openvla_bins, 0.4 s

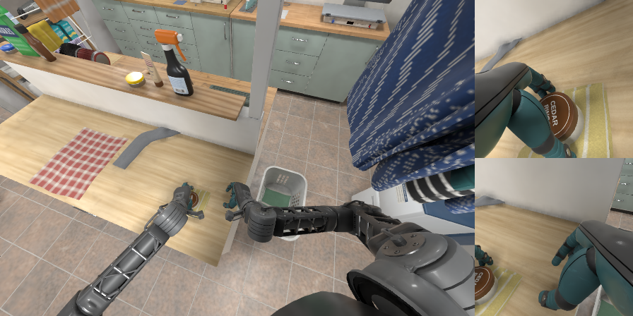R -41 152 618, -55 37 75, 14 -84 52, 27, tips 15 18 124, 15 76 125, 7 43 75, -10 40 66. L -203 185 688, -1 49 87, 20 85 -48, 93, tips 15 6 124, 24 -103 125, 6 -102 125, -10 -41 60. Base. Camera 722, 0 -50 -87

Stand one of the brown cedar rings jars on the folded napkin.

128 128 128 128 128 128 71 128 128 128 128 128 128 128 128 128 128 128 128 128 122 117 128 128 128 242 128 126 129 128 131 128 128 131 129 128 128 131 128 128 128
